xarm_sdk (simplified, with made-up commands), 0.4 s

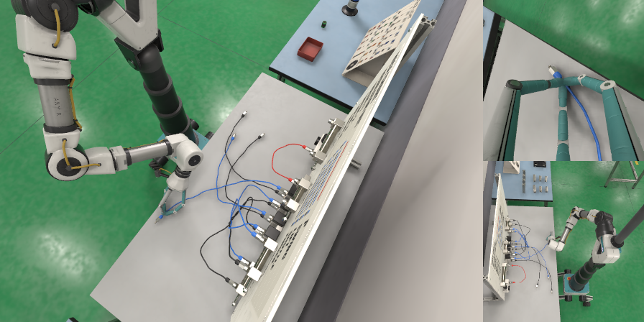R 349 -397 11, -1 -71 -70, 1 70 -71, 0, tips 0 -6 197, 5 2 198, -6 2 197. Base. Camera 709 -396 1038, -22 33 -92, 81 59 2
arm.set_servo_cartesian([349.2, -397.4, 10.9, -134.8, 0.1, 179.4])
arm.set_gripper_position(0)
arm.move_thumb(0.0, -5.6, 197.0)
arm.move_index(5.2, 1.8, 197.7)
arm.move_middle(-5.9, 2.2, 197.3)
base.move(0.0, 0.0, 0.0)

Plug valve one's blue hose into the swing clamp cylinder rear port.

arm.set_servo_cartesian([356.5, -386.8, 32.5, -134.5, 0.2, 188.6])
arm.set_gripper_position(75)
arm.move_thumb(0.0, 7.8, 191.6)
arm.move_index(-15.4, -9.1, 187.7)
arm.move_middle(14.3, -8.3, 187.7)
base.move(0.1, 0.0, 0.0)
